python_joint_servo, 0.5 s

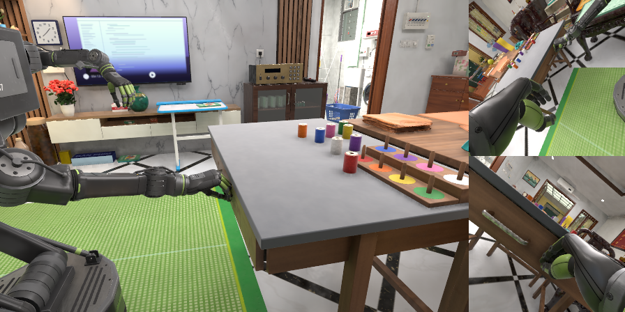R joints 39 23 -62 61 -49 -22 103, 665 -126 650, 61 12 -78, 77 16 62, 0, tips 15 43 124, 22 52 126, 5 47 123, -12 48 121, -28 53 109. L joints 90 112 -91 131 108 -51 -29, 303 357 880, 7 -6 -100, -76 65 -9, 30, tips 15 -25 124, 21 -69 126, 4 -69 125, -12 -69 122, -28 -72 109. Torso joints 308. Base. Camera 567 -856 1041, 17 93 -33, 98 -18 -2
right.servo_j([0.681, 0.393, -1.085, 1.073, -0.853, -0.387, 1.793])
right.gripper.move(0.000)
right.move_thumb(0.015, 0.043, 0.124)
right.move_index(0.022, 0.052, 0.126)
right.move_middle(0.005, 0.047, 0.123)
right.move_ring(-0.012, 0.048, 0.121)
right.move_little(-0.028, 0.053, 0.109)
left.servo_j([1.563, 1.960, -1.583, 2.287, 1.885, -0.884, -0.501])
left.gripper.move(0.030)
left.move_thumb(0.015, -0.025, 0.124)
left.move_index(0.021, -0.069, 0.126)
left.move_middle(0.004, -0.069, 0.125)
left.move_ring(-0.012, -0.069, 0.122)
left.move_little(-0.028, -0.072, 0.109)
torso.move(0.308)
base.move(0.000, 0.000, 0.000)

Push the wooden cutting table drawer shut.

right.servo_j([0.702, 0.373, -1.073, 1.016, -0.861, -0.354, 1.804])
right.move_thumb(0.016, 0.054, 0.119)
right.move_index(0.020, 0.045, 0.122)
right.move_middle(0.004, 0.050, 0.123)
right.move_ring(-0.012, 0.050, 0.122)
left.servo_j([1.562, 1.956, -1.583, 2.285, 1.884, -0.884, -0.499])
left.move_ring(-0.013, -0.069, 0.122)
